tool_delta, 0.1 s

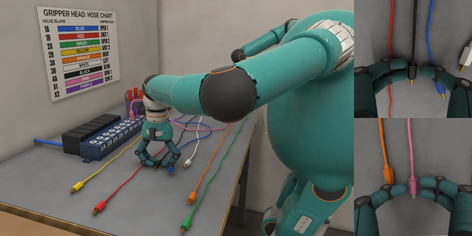R 299 381 1369, 0 100 0, -94 0 34, 20, tips 0 -19 129, 12 18 130, -12 18 131. L -56 391 716, 0 100 2, 95 1 -31, 20, tips 0 19 130, 12 -18 131, -12 -18 130. Base. Camera 391, 0 32 95, 100 1 0

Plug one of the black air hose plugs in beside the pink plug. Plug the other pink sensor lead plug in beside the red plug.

R500508505500500500499t500500500i500500500m500500500 L500500500500500500499i500500500m500500500 B500500500
